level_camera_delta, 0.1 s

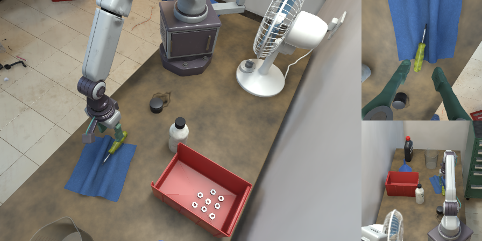R -174 628 324, 0 100 0, -87 0 49, 46. Camera 723, 6 86 51, 100 -7 0

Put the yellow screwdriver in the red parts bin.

R501505499500500500500
